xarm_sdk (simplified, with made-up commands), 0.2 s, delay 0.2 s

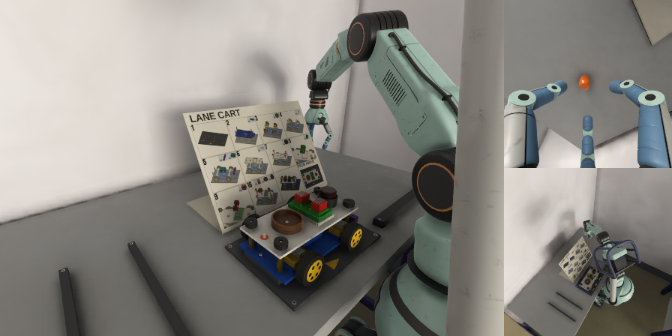R 493 -316 78, 0 0 -100, 94 35 0, 72, tips 0 -44 146, 38 22 146, -38 21 146. Base. Camera -90 510 360, 71 -60 -37, -65 -76 0
arm.set_servo_cartesian([493.2, -316.1, 77.6, -179.9, 0.0, 110.6])
arm.set_gripper_position(428)
arm.move_thumb(0.0, -43.6, 146.5)
arm.move_index(38.2, 22.1, 146.2)
arm.move_middle(-38.1, 21.4, 146.1)
base.move(0.0, 0.0, 0.0)

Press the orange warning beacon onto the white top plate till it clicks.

arm.set_servo_cartesian([492.2, -317.3, 71.6, -180.1, 0.1, 110.6])
arm.set_gripper_position(431)
arm.move_thumb(0.0, -44.3, 146.3)
arm.move_index(37.7, 21.7, 146.2)
arm.move_middle(-38.4, 21.4, 146.2)
base.move(0.0, -0.1, 0.0)
